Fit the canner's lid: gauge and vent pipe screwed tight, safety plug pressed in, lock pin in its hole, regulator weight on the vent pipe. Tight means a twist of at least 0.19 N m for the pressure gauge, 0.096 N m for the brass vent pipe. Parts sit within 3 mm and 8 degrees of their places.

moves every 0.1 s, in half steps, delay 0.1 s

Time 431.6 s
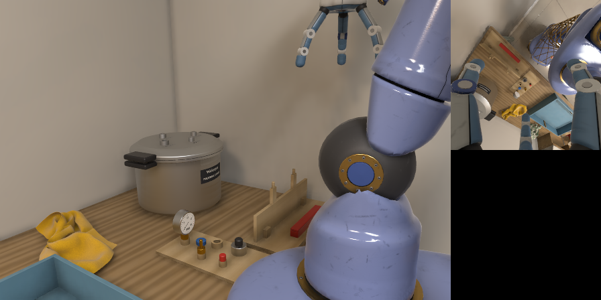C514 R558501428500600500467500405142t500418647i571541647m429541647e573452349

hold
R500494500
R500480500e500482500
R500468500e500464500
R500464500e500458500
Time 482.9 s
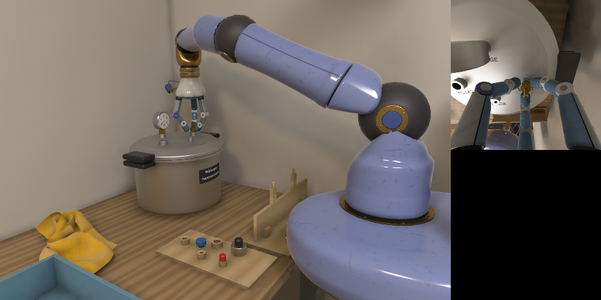C514 R473548514500600500579500561021t500481646i516509646m484508645e508488441

R500500500500380500500t500499500i501501500m500501501
R498500499500378500500t500498501i502501501m499501502e505492503
R501500498500378500500m498502502
R503500499500380500500t500498501i502501501
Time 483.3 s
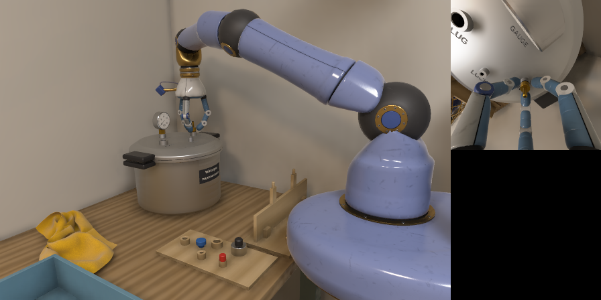C514 R473549514500600500503500600024t500480646i517510646m483510646e510486441

R502498501500380500500
R500500500498380499500e509496509
R500500500498378499500
R500500500500378500500
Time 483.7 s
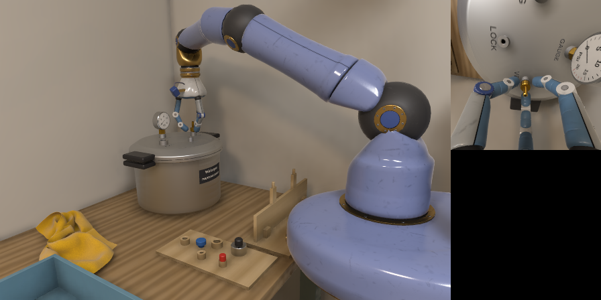C514 R474549514501600500425501566026t500479647i518511647m482510647e512484443

R500498500500378500500
R500500500500380500500
R500500500500380500500e508494506
R500500500500380500500
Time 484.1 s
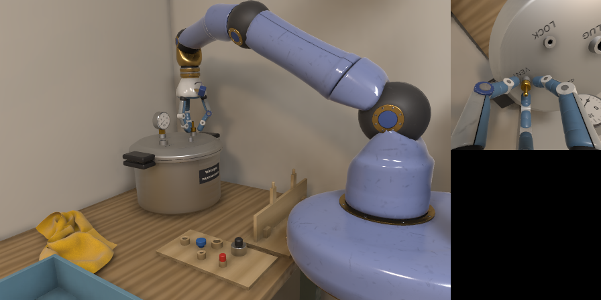C514 R474549514500600500401500484026t500479647i518511647m482510647e515482444

R500500500500378500500
R500498500500378500500
R500498500500380500500
R500498500500382500500t500503500i498498500m503498500e509494504
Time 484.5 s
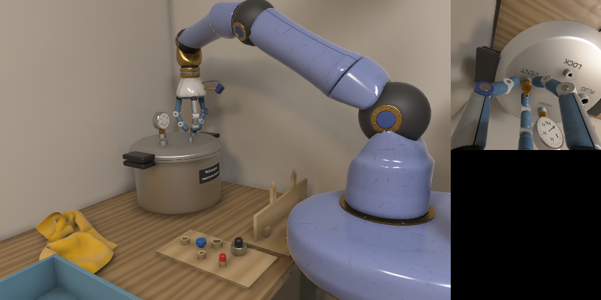C514 R474548515500600500449500414026t500479647i518511647m482510647e518480446

R500500500500386500500t500505500i496497500m505497500
R500500500500398500500t500505500i495497500
R500500500500436500500t500505500i495497500m505497500
Rt500505500i495497500m504498500
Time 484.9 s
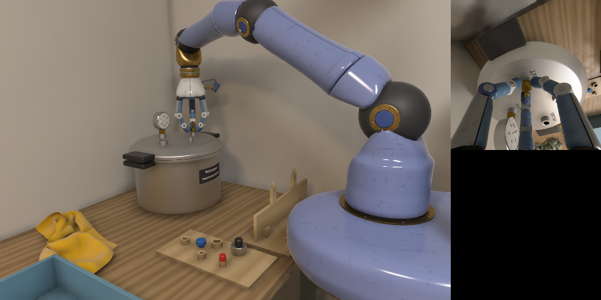C514 R474549515500600500515500401016t500484647i515509647m486508647e519480448

Rt500503498i495497497m506497497
Rt500508495i487492492m513493492
R500500500500508500500t500511493i484491489m516491489
R500498500502542501500t500510495i485491491m515492491
